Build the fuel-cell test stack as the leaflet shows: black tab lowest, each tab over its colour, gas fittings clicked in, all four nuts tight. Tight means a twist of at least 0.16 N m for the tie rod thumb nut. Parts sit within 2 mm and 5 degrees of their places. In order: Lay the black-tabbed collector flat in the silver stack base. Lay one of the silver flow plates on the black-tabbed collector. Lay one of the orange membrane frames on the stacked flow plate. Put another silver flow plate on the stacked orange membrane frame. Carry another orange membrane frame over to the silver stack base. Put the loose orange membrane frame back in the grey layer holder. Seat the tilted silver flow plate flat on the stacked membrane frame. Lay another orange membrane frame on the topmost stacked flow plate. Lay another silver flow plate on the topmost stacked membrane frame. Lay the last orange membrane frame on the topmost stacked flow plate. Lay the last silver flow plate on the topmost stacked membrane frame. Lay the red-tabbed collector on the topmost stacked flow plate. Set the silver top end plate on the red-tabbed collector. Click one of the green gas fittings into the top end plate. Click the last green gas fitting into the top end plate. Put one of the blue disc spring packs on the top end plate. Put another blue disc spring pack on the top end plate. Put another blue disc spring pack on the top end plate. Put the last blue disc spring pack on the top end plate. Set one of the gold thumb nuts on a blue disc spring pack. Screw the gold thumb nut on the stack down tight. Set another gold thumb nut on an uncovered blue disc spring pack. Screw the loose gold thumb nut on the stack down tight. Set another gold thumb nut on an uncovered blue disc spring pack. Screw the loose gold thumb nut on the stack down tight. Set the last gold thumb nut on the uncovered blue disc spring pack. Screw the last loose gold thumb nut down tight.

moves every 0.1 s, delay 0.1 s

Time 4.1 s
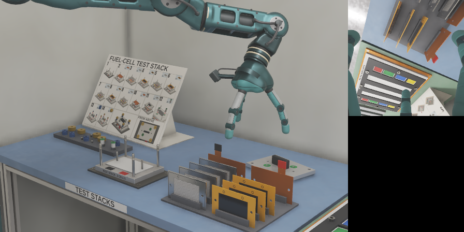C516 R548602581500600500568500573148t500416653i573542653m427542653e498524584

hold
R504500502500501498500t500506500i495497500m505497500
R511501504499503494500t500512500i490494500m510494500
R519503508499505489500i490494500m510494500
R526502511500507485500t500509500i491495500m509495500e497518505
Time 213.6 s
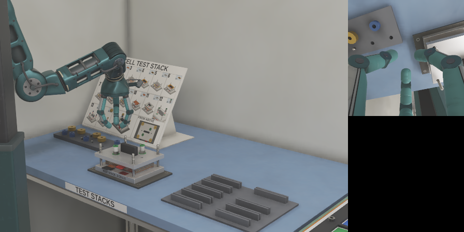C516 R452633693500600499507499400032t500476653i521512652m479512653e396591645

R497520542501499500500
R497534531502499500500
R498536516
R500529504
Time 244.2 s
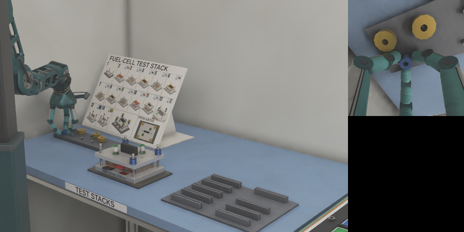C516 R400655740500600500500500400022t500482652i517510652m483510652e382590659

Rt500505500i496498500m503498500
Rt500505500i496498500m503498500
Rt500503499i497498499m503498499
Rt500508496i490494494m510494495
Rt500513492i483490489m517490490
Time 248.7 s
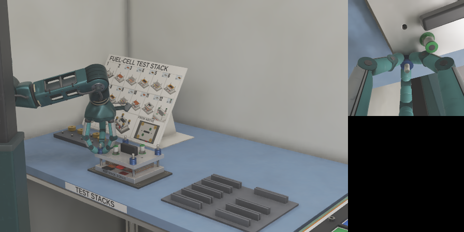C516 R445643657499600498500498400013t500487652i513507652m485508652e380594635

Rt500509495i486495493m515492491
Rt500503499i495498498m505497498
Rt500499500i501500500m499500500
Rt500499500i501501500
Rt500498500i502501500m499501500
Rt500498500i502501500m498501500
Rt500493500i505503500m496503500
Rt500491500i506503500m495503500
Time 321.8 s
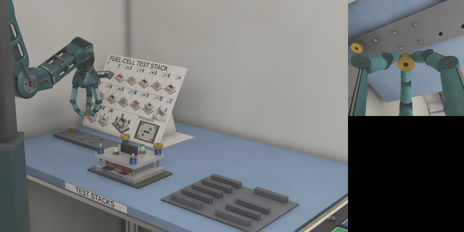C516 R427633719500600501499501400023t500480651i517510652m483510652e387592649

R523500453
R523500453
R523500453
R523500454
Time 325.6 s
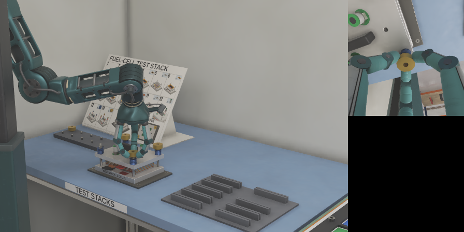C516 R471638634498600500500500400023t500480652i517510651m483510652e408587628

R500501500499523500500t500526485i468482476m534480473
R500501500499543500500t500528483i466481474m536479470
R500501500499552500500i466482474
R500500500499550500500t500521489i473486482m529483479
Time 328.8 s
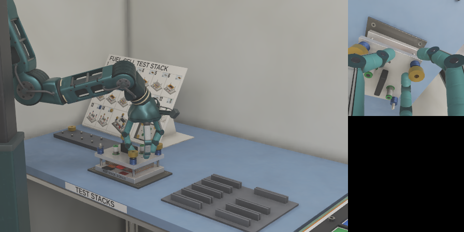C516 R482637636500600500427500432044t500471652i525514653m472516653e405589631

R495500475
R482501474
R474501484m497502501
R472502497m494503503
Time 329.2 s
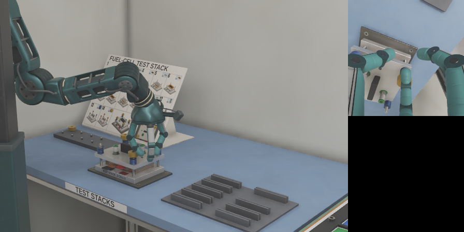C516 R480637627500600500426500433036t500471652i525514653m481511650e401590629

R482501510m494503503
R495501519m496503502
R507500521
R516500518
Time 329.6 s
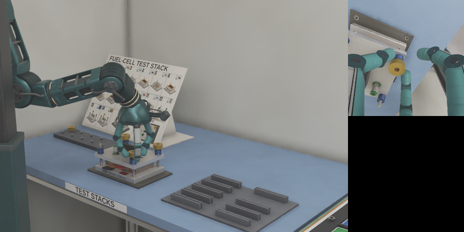C516 R473638631500600500426500432041t500471652i525514653m475515653e396591630

R524500512
R526500504m505497498
R520499491m507496498
R510499481m508496497
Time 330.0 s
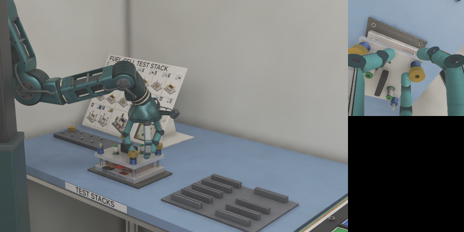C516 R481638637500600500426500432045t500471652i525514653m470517654e403589631

R495500475m505497498
R482501474
R474502484m498501502
R472502497m495503503
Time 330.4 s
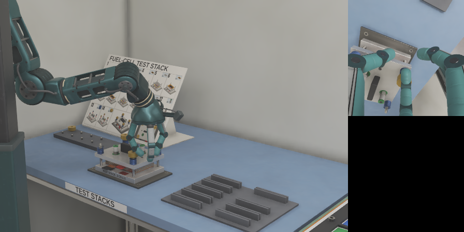C516 R481637628500600500426500433036t500471652i525514653m482511649e404589629

R482501510m494503503
R495501519
R507500521m497502501
R516500518
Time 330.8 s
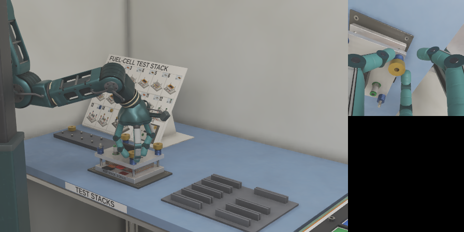C516 R473638631500600500426500432041t500471652i525514653m475514653e396591630

R524500512m502499499
R526499504m506497498
R520499492m508495498
R510500481m508495497
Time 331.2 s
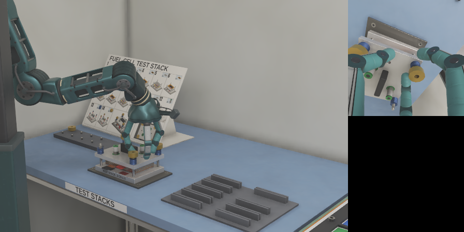C516 R482638636500600500427500432044t500471652i525514653m471516653e405589631

R496500475m506497498
R482501474
R474502483m497501501
R471502497i499500500m496502503
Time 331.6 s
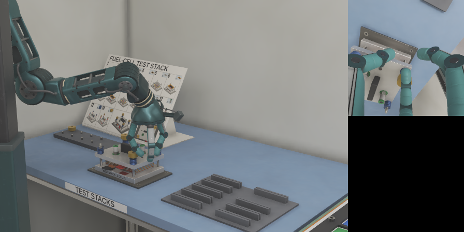C516 R481637628500600500426500433036t500471652i525514653m482510649e404589629

R478501515t500504499i495497498m500500501
R488501527t500508497i490494496m506496498
R495500520t500511496i487492494m511494495
Rt500498501i502501501m496502501
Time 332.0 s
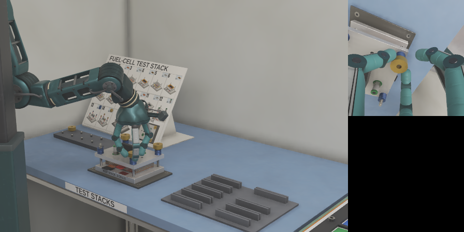C516 R471638633500600500426500432032t500475652i521512651m480512651e394592631

Ri506503503m493504503
Rt500493503i506504503m492505503
Rt500497501m496502501
Rt500499500i501500500m499500500
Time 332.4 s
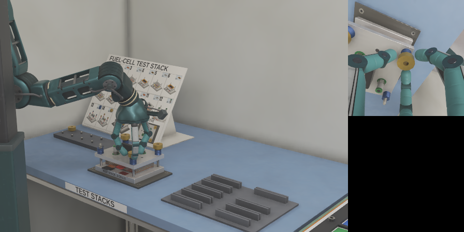C516 R471638634500600500426500432039t500473653i524514653m476514653e394592632

R506500502t500499500i501501500m499500500
R517500504
R525501504t500499500
R527500504
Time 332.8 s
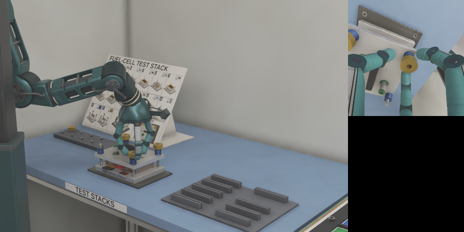C516 R476638636500600500426500432043t500472653i525514653m472516654e400590631

R523500497m506497499
R515500486m508495498
R502500478m507496498
R488501473m505497498
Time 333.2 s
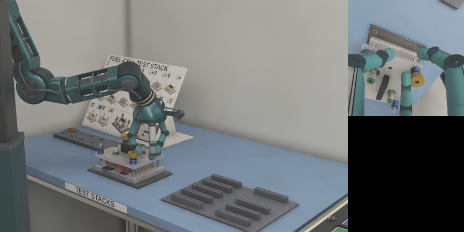C516 R484638634500600500426500433040t500471653i525514653m476514652e406588630

R476502479m500500499
R470502490m496502501
R475501504m494503502
R488501516m495503502
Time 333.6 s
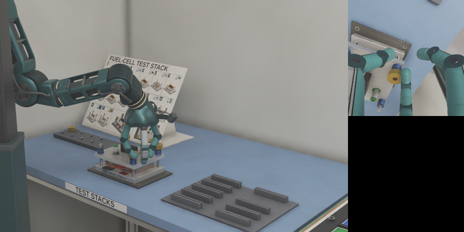C516 R475638626500600501426501432038t500471653i525514653m479512651e397591629

R502501521
R512500520
R520500515
R526500508
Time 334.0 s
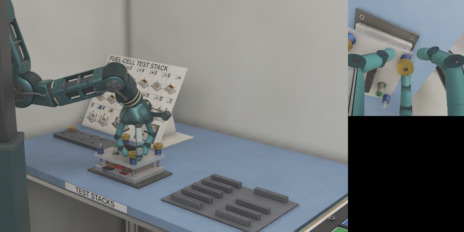C516 R476638635500600500427500432045t500471653i525514653m470517653e400590631

R524499498m507496499
R516499486m508495498
R503500478m507496498
R488501473
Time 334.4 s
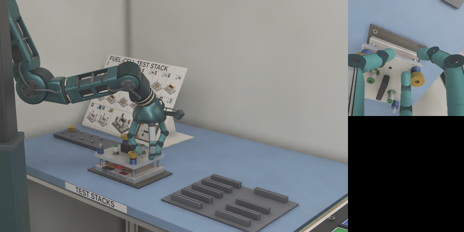C516 R484638634500600500426500432040t500471653i525514653m477514652e406588630

R477501478
R471501490m495503502
R473502506t500502500i498499500m495503503
R483501523m497502502
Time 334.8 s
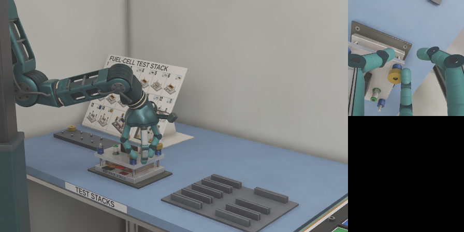C516 R476638627500600501426500432037t500471653i525514653m480512651e400590629

R492501525499489500500
R497501512499472500500
R500500501500460501500
R501499497501457501500
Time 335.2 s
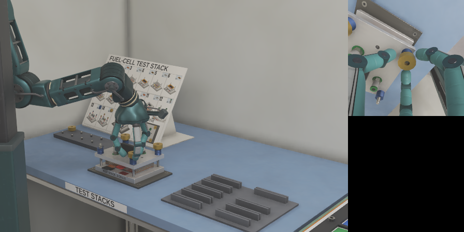C516 R471638635500600499448499415037t500473653i523513653m477513653e399591630

R501499498501457500500t500505500i495497500m505497500
R500500500501457500500
R500500501500467501500t500505500
Rt500506498i492496497m507496497
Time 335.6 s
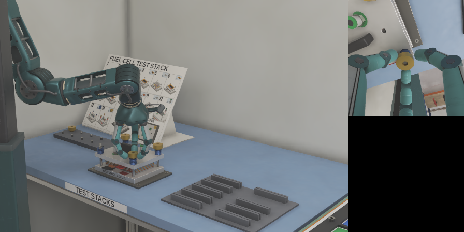C516 R471638634501600500504500400030t500477653i520512653m480512653e407588628

R500500500500510500500t500509496i488493494m512493494
R500501499500534500500t500506498i492495496m508495496
R499500500500548500500t500503498i494497497m506496497
R499500500500552500500
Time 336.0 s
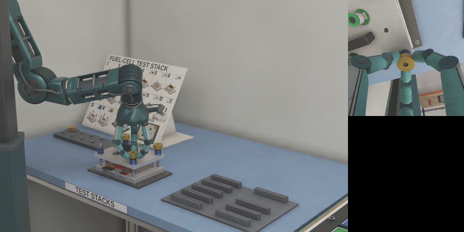C516 R471639634500600500493500400024t500480652i517510652m482510652e406588629

R499500500500552500500t500504498i494496497m507496497
R499500500500552499500t500506498i491495496m508495496
R499500501499552499500t500503499i496498498m504497498
R499500501499552500500t500499500i500500501m500500501
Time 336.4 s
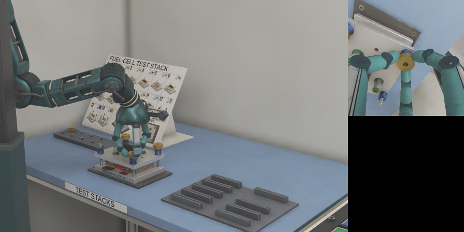C516 R471639634499600500424500435025t500479651i518510652m482510652e394592632

R500499501500540499500i501501500m499501500
Rt500498500i502501500m498501500
R500501500499491500500t500498500i502501499m498501499
R500501500499467500500t500497500i502501500m497501500
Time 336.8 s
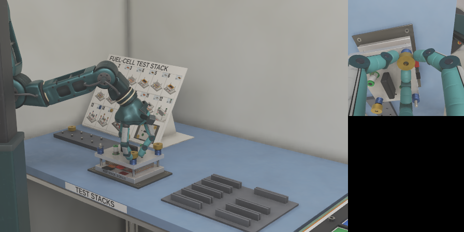C516 R471638634500600500402500482029t500478652i520511652m481511652e389593634

R500500500500453500500t500498500i502501500
R501500499500448500500i502501500m498501500
R501500499500448500500t500499500i502501500m498501500
R501499499501448500500t500498500
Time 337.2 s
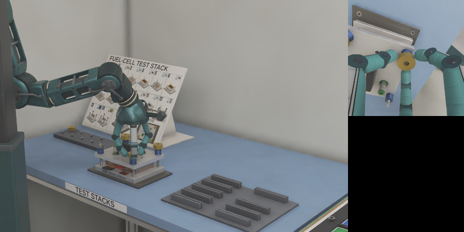C516 R471639634500600499429499430033t500475652i522513652m479512652e394592632

R500499500501448500500t500503500i496498500m503498500
R500500500500448500500
R500500500500461501500t500503501
R501500500500483501500t500501500i498499499
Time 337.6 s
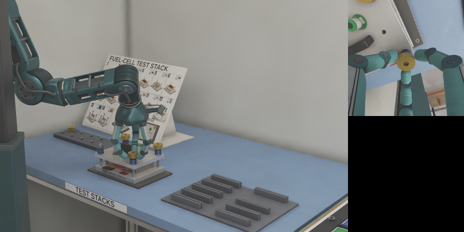C516 R471639634501600500501500400030t500477652i520512652m480512652e406588629

R500500500500509500500t500507497i490494495m510494495
R499500500500534500500t500514493i482490490m518489490
R499500500500548500500i483490491m519489490
R499499500500552500500t500514494i482489490m519489489
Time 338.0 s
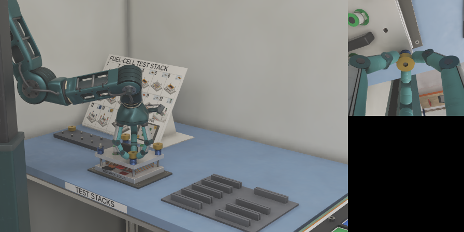C516 R471639634500600500493500400024t500479651i517510651m482510651e405588629

R500499501500553500500t500515493i481489489m520488488
R500499501500553500500
R500499501500552499500t500508497i490494495m510494495
R500499501500552499500t500499500i500500501m501500500
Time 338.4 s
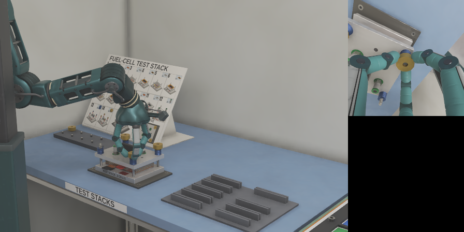C516 R471639634499600500418499443023t500480651i516509651m483510651e392592633

R501498501500541499500i501501500m499500500
R501499501499520499500t500498500i501501500m499501500
Rt500498499i501501499m499501499
hold
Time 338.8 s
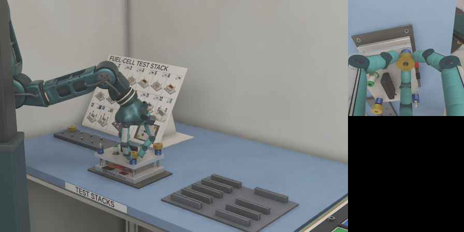C516 R471639634500600500401500485027t500478651i518511652m481511652e389593634

R500500500500500499500t500499500i501500499m499501499
R500499500
hold
R500500500
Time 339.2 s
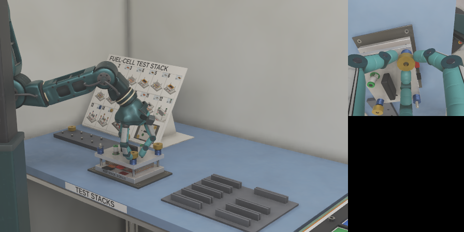C516 R471639634500600500401500486030t500476651i519511651m480512651e389593634

R500501500500498500500
R500501500500486501500
R500500500500467501500
R500500500500453500500
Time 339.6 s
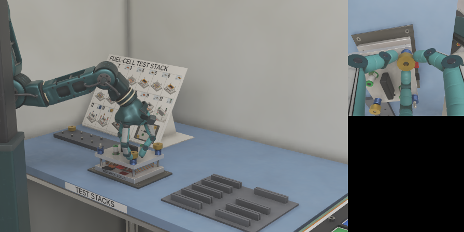C516 R471639634500600500403500477030t500476651i519511651m479512651e389593634

R500500500500449500500
R501500499500448500500
R501499499501448500500
R501499500501448500500t500502502i499499502m501499502
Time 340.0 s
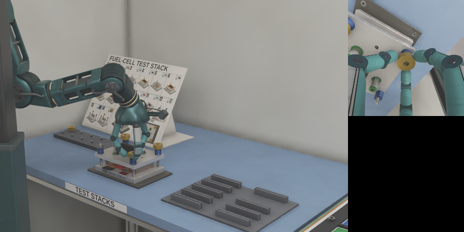C516 R471639634500600499444499417031t500476651i520511651m479512651e397591631

R500500500500448500500i503502502
R500500500500461500500t500503501
R501500500500483501500t500503499i497498499m503499499
R500500500500509501500t500507497i489494496m509495496
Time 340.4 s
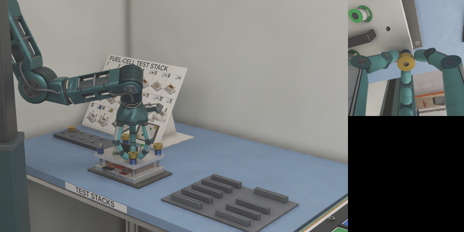C516 R471639634501600500516500401030t500478653i522513653m480512653e409587628

R500500499500534500500t500508496i487493495m510494495
R500499499500548500500t500504498i495497498m506497497
R500499500500552500500t500505498i495497498m506496497
R500499500500552500500t500506498i494496498m507496497
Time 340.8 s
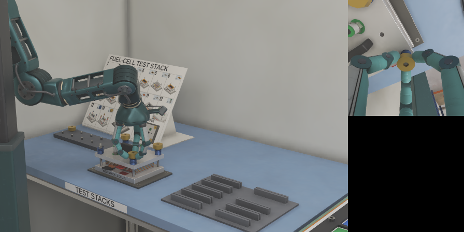C516 R471639634500600500473500404025t500480652i517510651m481511652e402589629

R499499500499552499500t500507497i492495496m508495496
R499499500499552499500t500504498i496497498m504497498
R499499500500552500500t500499500i500500499m499500500
R500499500500539499500i501501500
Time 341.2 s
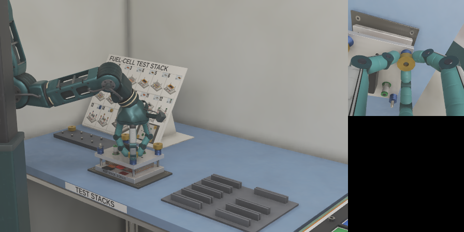C516 R471639634499600500408499461025t500480652i518510652m481511652e390593633

R500499500499517499500t500498500i502501500m498501500
R499500500499491500500t500498500i502501500m498501500
R499501500499466500500t500497500i502501500m497502500
R500501500500453500500t500497500i502501500m498501500
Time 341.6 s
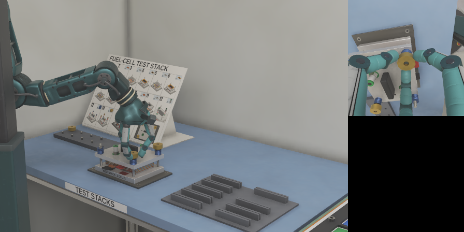C516 R471639634500600500405500470030t500477652i520512652m480512652e390593633

R501500500500449500500t500497500i502501500m498501500
R501500499500448500500
R500500499500447500500i502501500
R500499500500448501500t500504501i497498501m503498501
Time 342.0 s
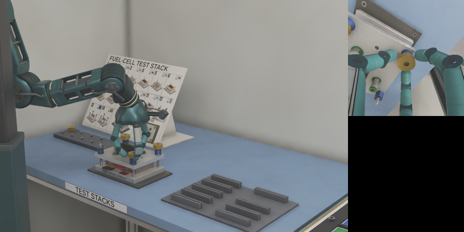C516 R471639634500600499444500417035t500474652i522513652m478513652e397591631

R501499500500448501500i497498501
R501500500501461501500t500505500
R500500500501483501500t500504499i496498499m504498499
R500500499500509500500t500501500i498499500m502499500
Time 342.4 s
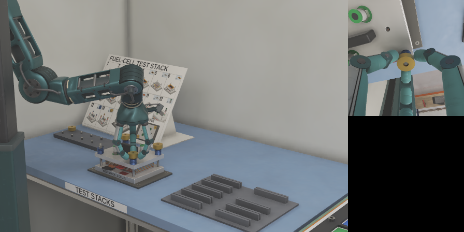C516 R471639634500600500513500401029t500478653i520511653m480512653e409587628

R499500499499534500500t500501500
R499499500500548500500
R499500500500552500500t500502499m502499499
R500500500500553500500
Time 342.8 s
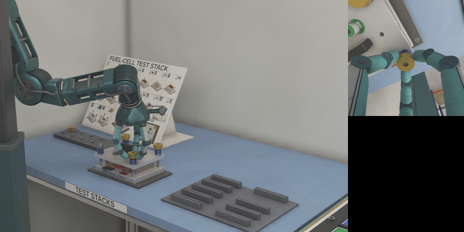C516 R471639634500600500464500407027t500478653i519511653m481511653e399590630

R500500500500552499500m502499499
R500500500500551499500t500497499i504502499m497502499
R499500500500551500500t500494499i506503499m495503499
R500500501499539499500i506503499m495503499
